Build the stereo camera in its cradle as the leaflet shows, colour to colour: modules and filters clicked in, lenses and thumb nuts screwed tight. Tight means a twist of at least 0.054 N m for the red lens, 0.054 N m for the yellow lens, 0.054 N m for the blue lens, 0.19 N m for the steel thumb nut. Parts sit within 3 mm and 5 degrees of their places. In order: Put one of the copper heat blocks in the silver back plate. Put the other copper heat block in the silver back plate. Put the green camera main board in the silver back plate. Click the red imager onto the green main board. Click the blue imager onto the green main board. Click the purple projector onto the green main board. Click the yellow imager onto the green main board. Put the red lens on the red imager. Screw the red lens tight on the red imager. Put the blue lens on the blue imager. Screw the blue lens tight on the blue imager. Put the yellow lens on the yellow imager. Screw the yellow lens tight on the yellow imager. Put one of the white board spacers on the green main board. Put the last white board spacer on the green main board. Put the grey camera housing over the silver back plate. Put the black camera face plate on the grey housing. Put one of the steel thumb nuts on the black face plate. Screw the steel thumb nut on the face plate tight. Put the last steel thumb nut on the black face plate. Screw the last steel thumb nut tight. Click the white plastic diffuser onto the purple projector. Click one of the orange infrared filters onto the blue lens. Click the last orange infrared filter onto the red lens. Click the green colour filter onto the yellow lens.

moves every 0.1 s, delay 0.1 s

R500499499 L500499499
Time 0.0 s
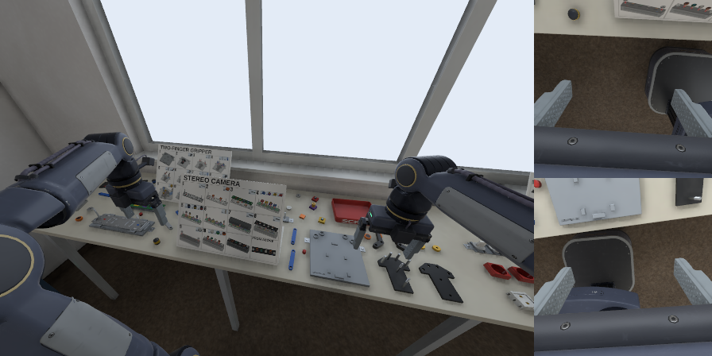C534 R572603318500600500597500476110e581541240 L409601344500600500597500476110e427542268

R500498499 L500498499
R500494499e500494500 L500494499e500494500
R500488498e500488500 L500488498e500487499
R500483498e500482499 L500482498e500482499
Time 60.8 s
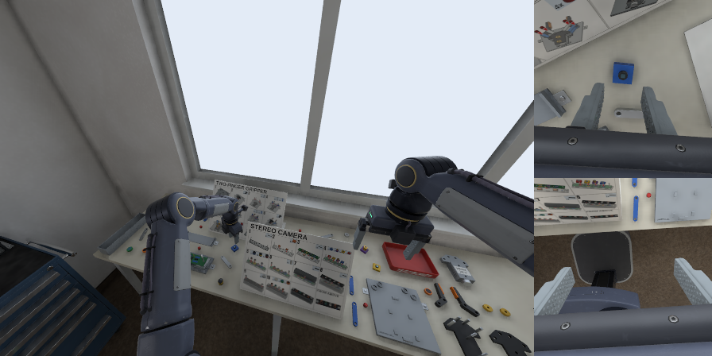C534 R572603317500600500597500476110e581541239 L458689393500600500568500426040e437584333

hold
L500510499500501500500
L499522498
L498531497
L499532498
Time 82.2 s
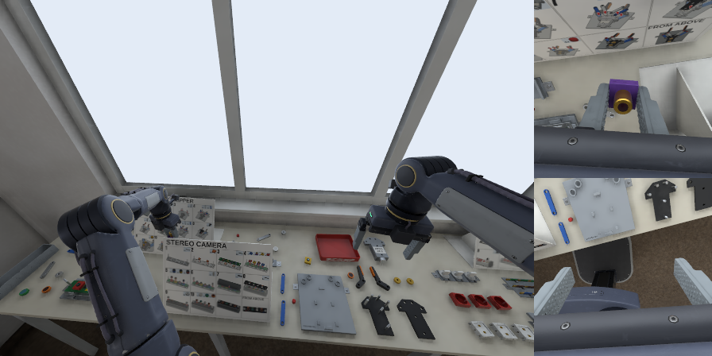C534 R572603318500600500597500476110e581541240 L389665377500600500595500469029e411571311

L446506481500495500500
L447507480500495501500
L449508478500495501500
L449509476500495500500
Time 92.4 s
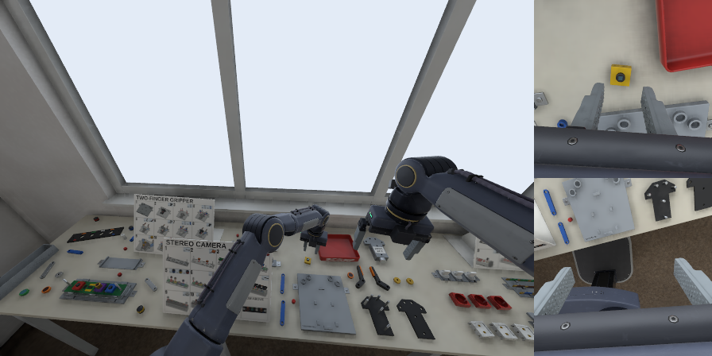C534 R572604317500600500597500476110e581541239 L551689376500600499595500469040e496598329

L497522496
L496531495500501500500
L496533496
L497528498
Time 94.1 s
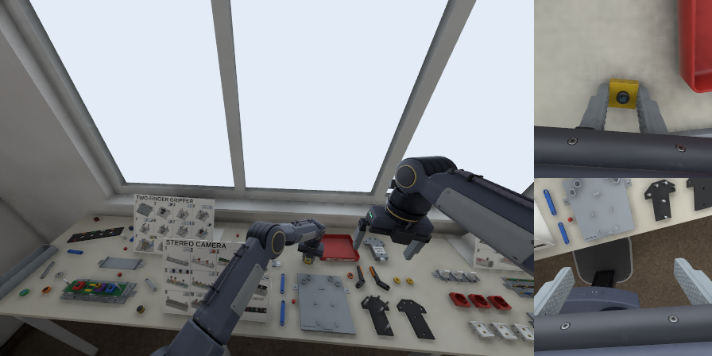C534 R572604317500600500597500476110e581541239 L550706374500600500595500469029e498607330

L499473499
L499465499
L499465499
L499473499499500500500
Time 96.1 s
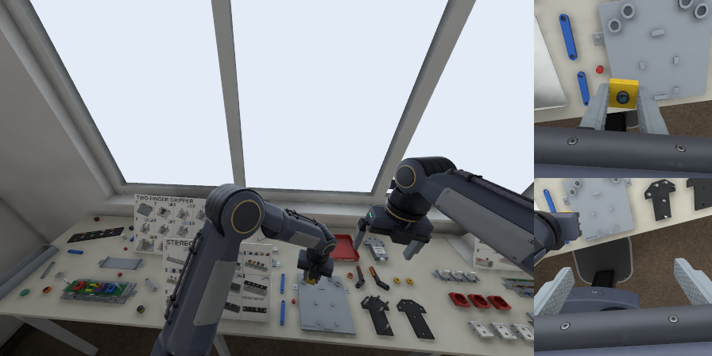C534 R572604318500600500597500476110e581541240 L539669332500600500595500468029e483559310

hold
hold
hold
B499503499
B497507498
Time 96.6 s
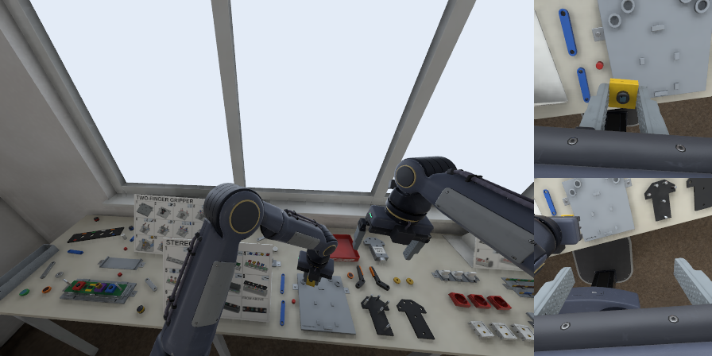C534 R572604318500600500597500476110e580541240 L539669331500600500595500468029e483559310

B494511496
L497499499500500499500 B492516494
L498499499 B490521493
B488525491
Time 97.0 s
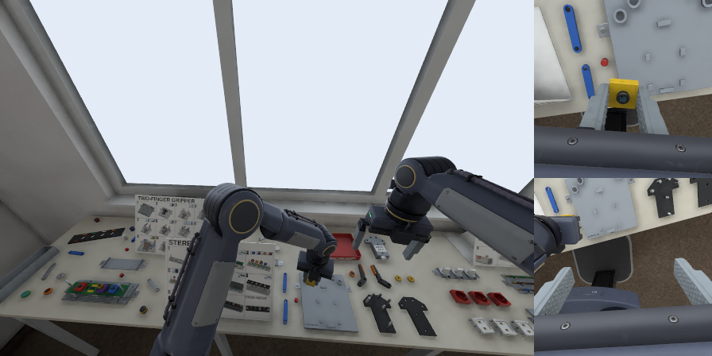C534 R572604317500600500597500476110e579541239 L539669331500600500595500468029e481559310

B485529489
B484533488
B482538486
B480541485
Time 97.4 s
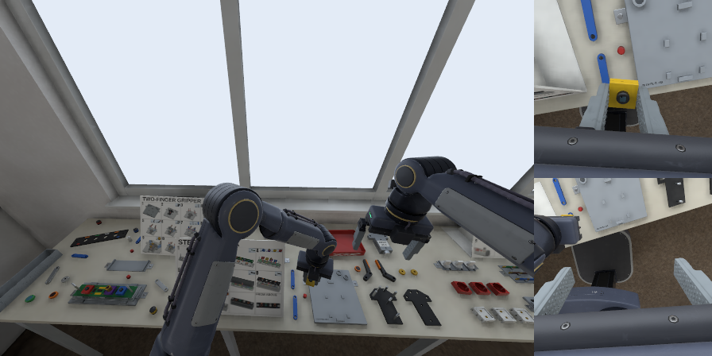C534 R572604318500600500597500476110e578541239 L539669332500600500595500468029e480559310

B478545484
B476549483
B475551482
B473556480
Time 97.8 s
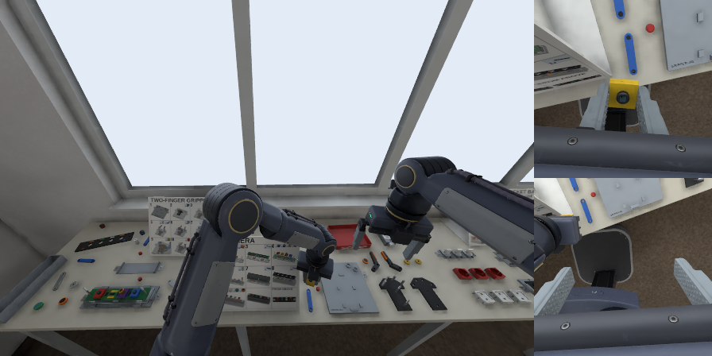C534 R572604318500600500597500476110e577541238 L539669331500600500595500468029e480559310

B473558479
B472558479
B470562477
B470562477
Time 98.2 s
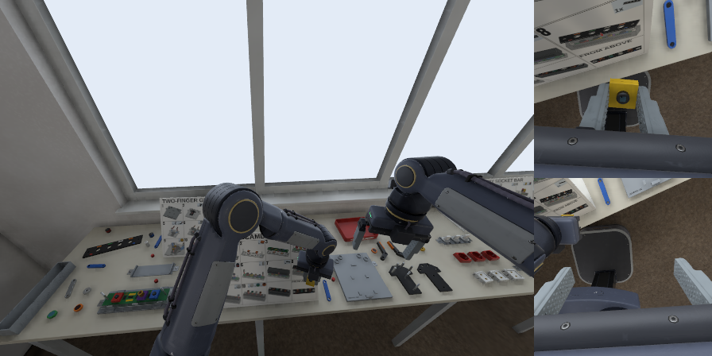C534 R572604318500600500597500476110e577541238 L539669332500600500595500468029e480559310

B469566477
B469565477
B469566476
B468567476
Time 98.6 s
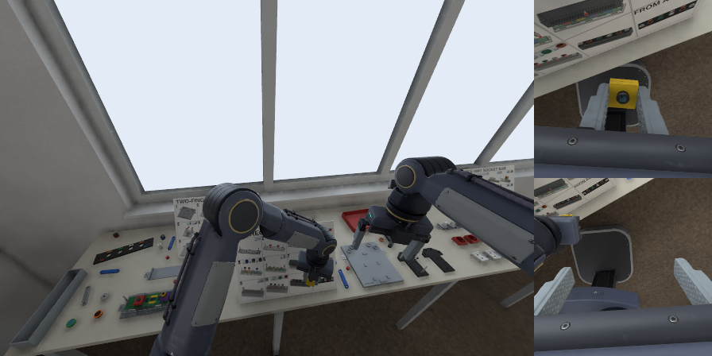C534 R572604318500600500597500476110e576541238 L539669332500600500595500468029e479559310

B469566476
B468567476
B468566476
B469565477
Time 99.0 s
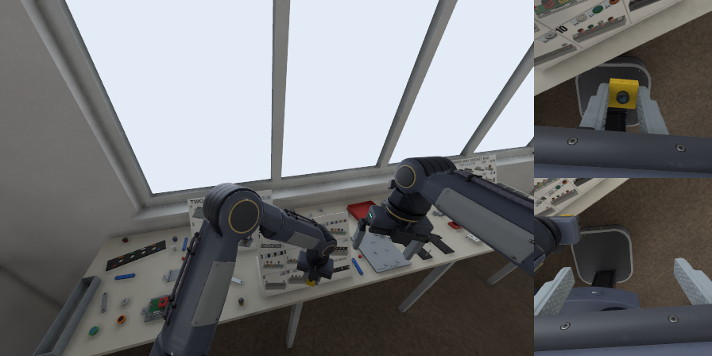C534 R572604318500600500597500476110e576541238 L539669332500600500595500468029e479559310

B471562478
B471562478
B471561478
B472558479
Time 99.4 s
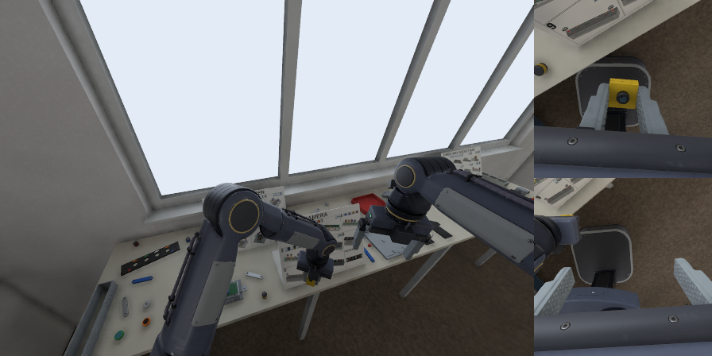C534 R572604318500600500597500476110e577541238 L539669332500600500595500468029e479559310

B474554480
B475551481
B477549483
B478546484
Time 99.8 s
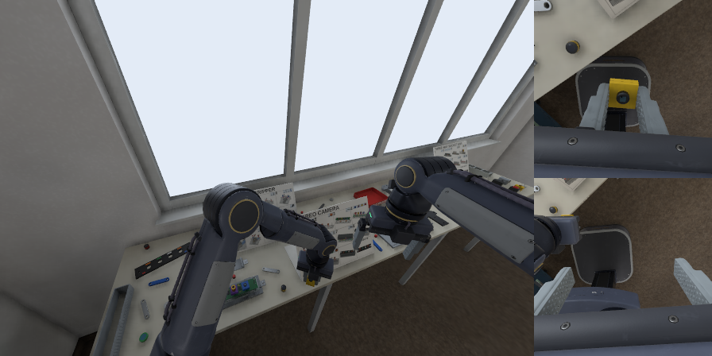C534 R572604318500600500597500476110e578541239 L539669332500600500595500468029e480560310

B480542485
B481538486
B483533488
B485530489
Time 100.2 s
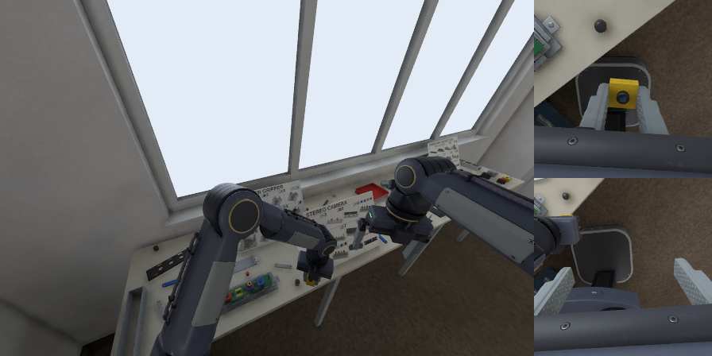C534 R572604318500600500597500476110e579541239 L539669332500600500595500468029e482559310

B488526491
B490521492
B492516494
B494511496
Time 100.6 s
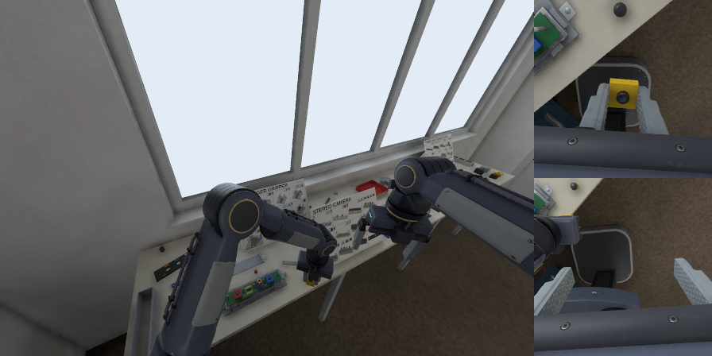C534 R572604318500600500597500476110e580541240 L539669332500600500595500468029e483559310

B497507497
hold
hold
hold
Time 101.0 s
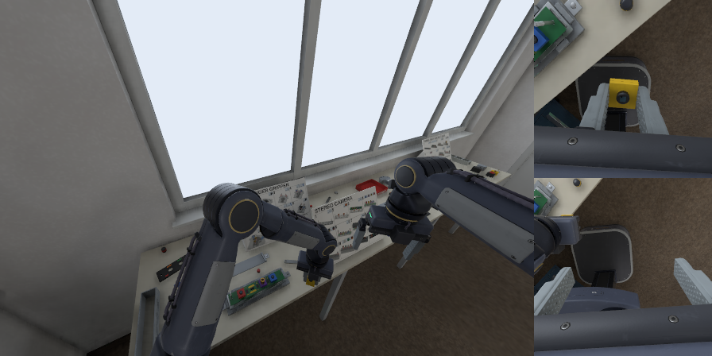C534 R572604318500600500597500476110e581541240 L539669332500600500595500468029e483559311

hold
hold
hold
hold
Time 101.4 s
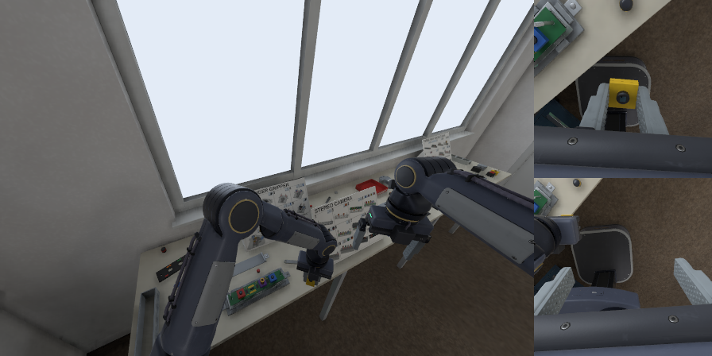C534 R572604318500600500597500476110e581541240 L539669332500600500595500468029e483559310

L489498500500504500500
L476498502500509500500
L461502505500515500500
L450507507500521500500
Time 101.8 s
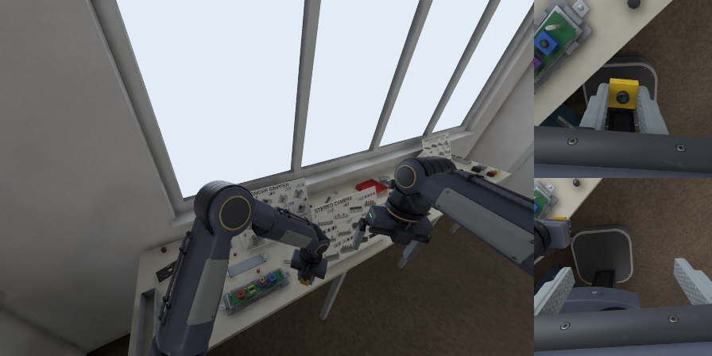C534 R572604318500600500597500476110e581541240 L529669333500600500590500456029e475557312

L445510509500525500500
L443512510500527500500
L442514511500527500500
L444515511500524500500
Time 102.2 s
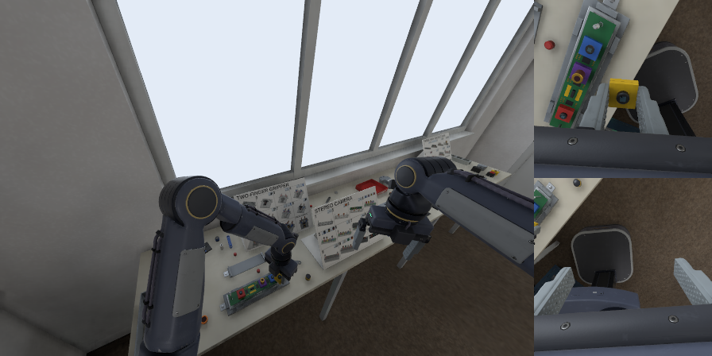C534 R572604318500600500597500476110e581541240 L505674338501600500566499424029e458557315

L451515510500520501500
L459515508501516501500
L471512505501510500500
L482509502500506500500
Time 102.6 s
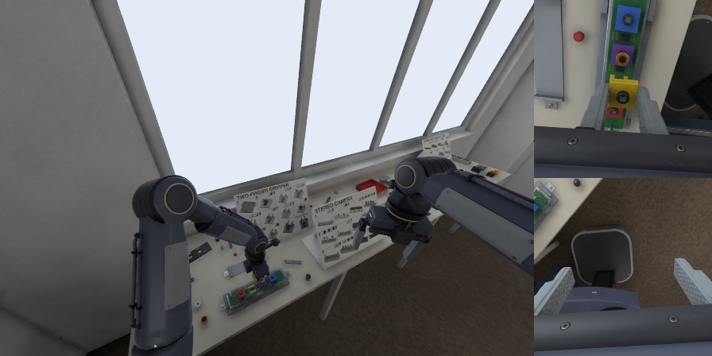C534 R572604318500600500597500476110e581541240 L487681342501600500546500411029e447559317

L491505501
hold
hold
hold
hold
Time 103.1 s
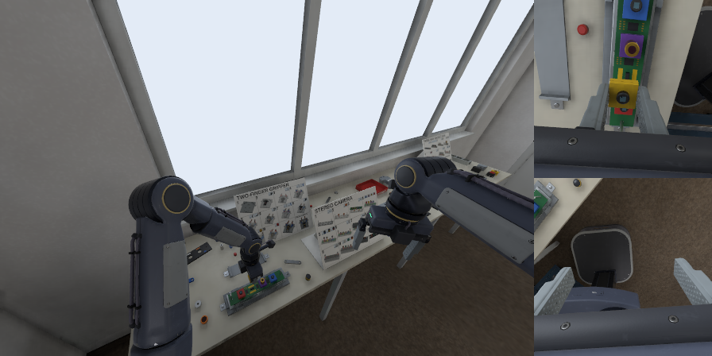C534 R572604318500600500597500476110e581541240 L485682342500600500543500410029e446560318

hold
L501500499
L501501499
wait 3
L499510497
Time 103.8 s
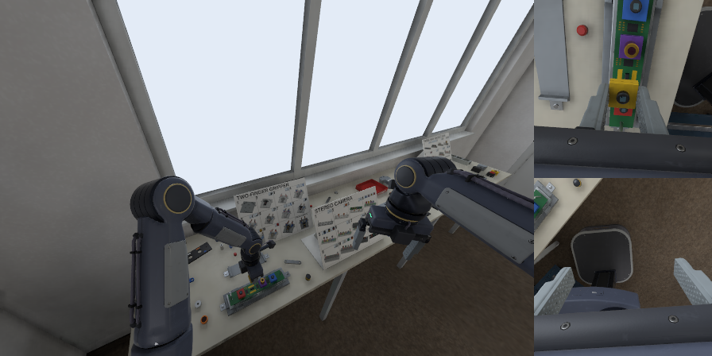C534 R572604318500600500597500476110e581541240 L485683342500600500543500410029e446560318

L497521494500501500500
L497528493
L497529493
L498522495e509514512
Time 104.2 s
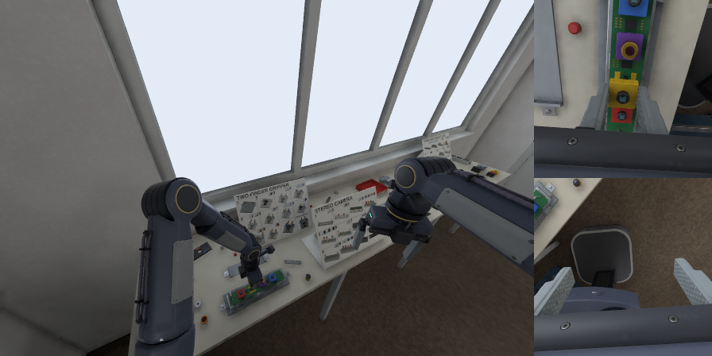C534 R572604318500600500597500476110e581541240 L484693340500600499543499410029e452566324

L499513498
L499509499
L500507499
L500504499
